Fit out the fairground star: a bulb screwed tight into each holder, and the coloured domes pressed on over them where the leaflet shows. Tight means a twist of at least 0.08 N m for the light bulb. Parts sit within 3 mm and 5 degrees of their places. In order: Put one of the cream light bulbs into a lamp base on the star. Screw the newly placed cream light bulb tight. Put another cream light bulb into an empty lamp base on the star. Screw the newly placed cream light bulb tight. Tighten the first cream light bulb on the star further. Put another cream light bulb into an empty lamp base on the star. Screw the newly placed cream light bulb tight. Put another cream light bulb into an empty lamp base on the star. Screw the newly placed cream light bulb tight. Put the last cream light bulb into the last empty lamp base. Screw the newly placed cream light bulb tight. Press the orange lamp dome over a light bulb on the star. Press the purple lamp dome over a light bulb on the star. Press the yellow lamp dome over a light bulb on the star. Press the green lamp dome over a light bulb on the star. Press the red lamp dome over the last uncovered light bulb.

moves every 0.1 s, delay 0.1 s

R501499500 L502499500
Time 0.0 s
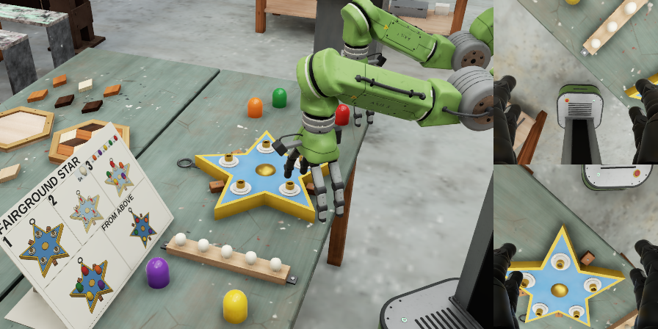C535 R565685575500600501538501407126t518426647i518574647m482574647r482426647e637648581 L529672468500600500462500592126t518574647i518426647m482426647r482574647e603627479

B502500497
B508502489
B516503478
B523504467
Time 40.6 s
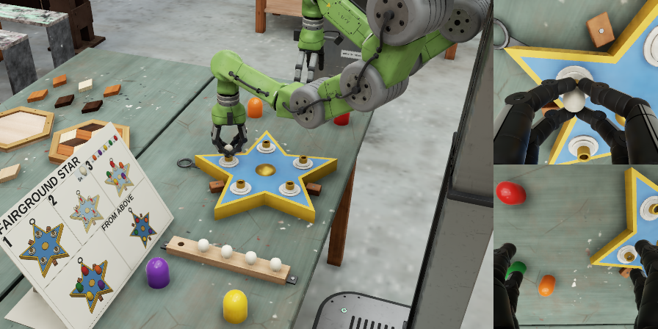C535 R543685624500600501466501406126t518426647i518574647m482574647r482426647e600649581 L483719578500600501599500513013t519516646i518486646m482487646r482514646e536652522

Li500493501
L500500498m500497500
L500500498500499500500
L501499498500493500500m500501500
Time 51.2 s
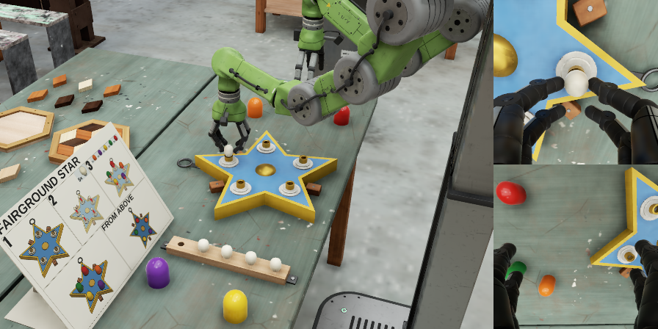C535 R543685624500600501466501406126t518426647i518574647m482574647r482426647e600649581 L484719583500600499402500518023t518519647i518480647m482482647r482518647e535653525

Lt500501500i500499500m500505500r500495500
Lm500505500r500495500
Li500500499m500505500r500495500
Lm500505500r500495500
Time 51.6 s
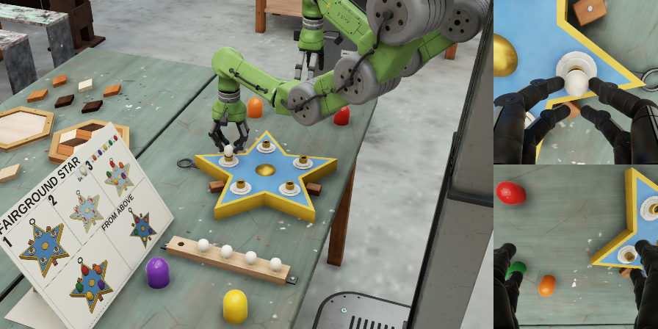C535 R543685624500600501466501406126t518426647i518574647m482574647r482426647e600649581 L484719583500600499402500518024t518520647i518480647m482488647r482512647e535653525

Lm500505500r500495500
L501499499500502500500m500505500r500495500
L501499499500506500500t500499500i500501500m500501500r500499500
L502499499501510500500t500491497i500511496m500510495r500490495
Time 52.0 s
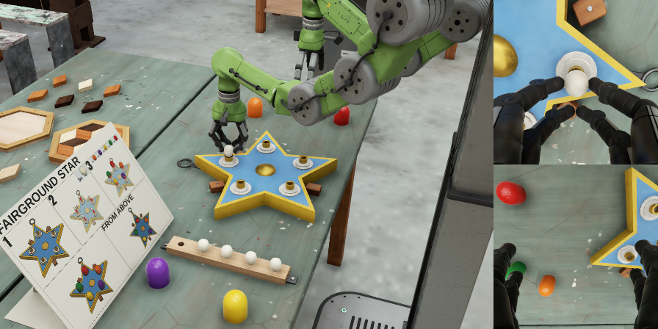C535 R543685624500600501466501406126t518426647i518574647m482574647r482426647e600649581 L484719583500600499402500521024t518520647i518480647m482493647r482507647e535653525

L503499498501514500500t500484494i500521492m500519489r500481489
L503499498500517500500t500481492i500527488m500525485r500475485
L503499498500517500500
L503499497500517500500m500523487r500477487
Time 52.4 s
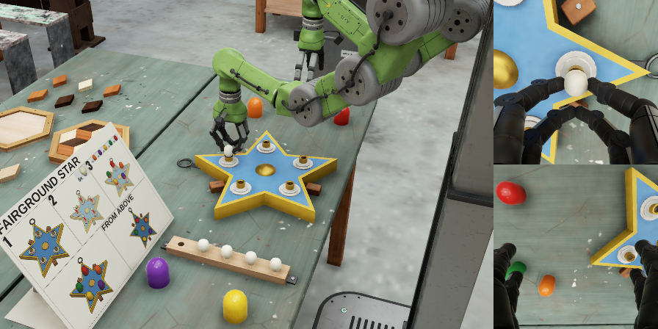C535 R543685624500600501466501406126t518426647i518574647m482574647r482426647e600649581 L485719583500600499409500542019t519517646i518482646m482495645r482505645e535653524

L503499497500518500500
L503499497500518500500
L503499497500517500500
L501499499500500500500
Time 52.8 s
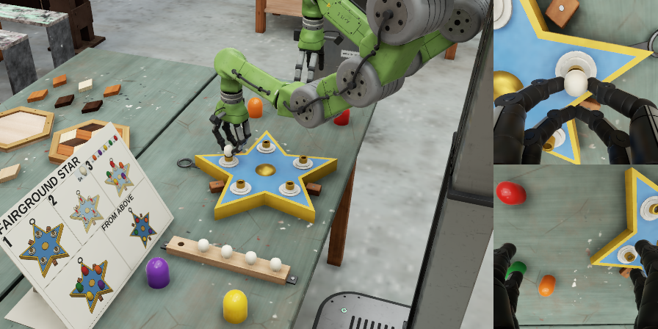C535 R543685624500600501466501406126t518426647i518574647m482574647r482426647e600649581 L486719582500600500423500564019t519517646i518482646m482495645r482505645e536654523

hold
L500499499
hold
hold
Le499492501
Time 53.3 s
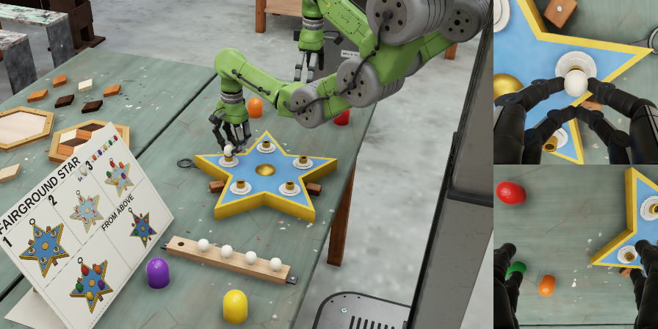C535 R543685624500600501466501406126t518426647i518574647m482574647r482426647e600649581 L486719582500600500421500562019t518517646i518482646m482495645r482505645e536653523

R498500501t500502501i500497501m500497501r500503501
R495501505t500508503i500489504m500489504r500511504
R491503510t500505500i500495500m500495500r500505500e489498508
R486504515
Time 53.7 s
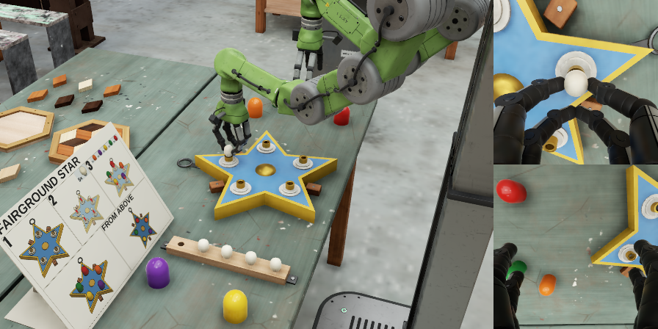C535 R541685626500600501466501406122t518430648i518569649m482569649r482431649e597648583 L486719582500600500421500562019t518517646i518482646m482495645r482505645e536651523

R480506521t500500498e480496517
R476507525t500502499i500499499m500499499r500501499 Le500503500
R474507527t500503499i500497499m500497499r500503499
R475508527t500504500i500496500m500496500r500504500e474500522
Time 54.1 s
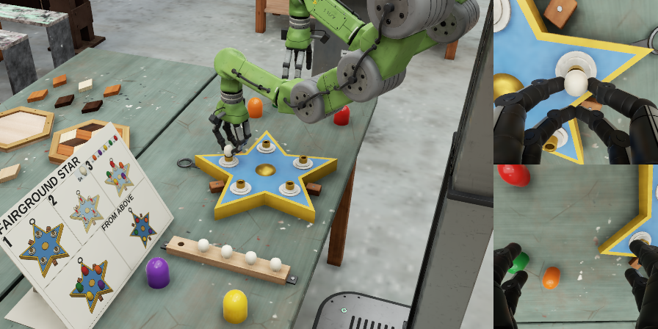C535 R531689636501600500466500406118t518433647i518567647m482567647r482433647e587648591 L486719582500600500421500562019t518517646i518482646m482495645r482505645e536652523

R475507527t500504500i500496500m500496500r500504500
R476507526t500504500i500496500m500496500r500504500
R475507525i500496500m500496500r500504500
R475507526t500504500i500496500m500496500r500504500
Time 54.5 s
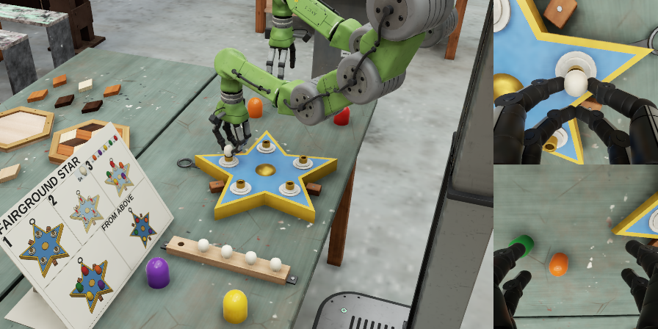C535 R520693648501600500466500406108t518438647i518562647m482562647r482438647e575647601 L486719582500600500421500562019t518517646i518482646m482495645r482505645e536652523

R475507526t500502500i500496500m500496500r500504500
R476507525t500505500i500496500m500496500r500504500
R479506522t500508500i500496500m500496500r500504500
R483504518t500505500i500496500m500496500r500504500
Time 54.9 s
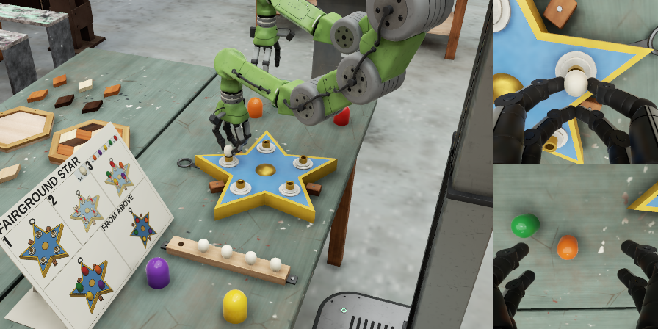C535 R509696660501600500466500406099t518443647i518557647m482557647r482443647e565644611 L486719582500600500421500562019t518517646i518482646m482495645r482505645e536652523

R488502512t500507500i500496500m500496500r500504500
R493501507t500501500i500496500m500496500r500504500
Ri500496500m500496500r500504500
Rt500501500i500496500m500496500r500504500
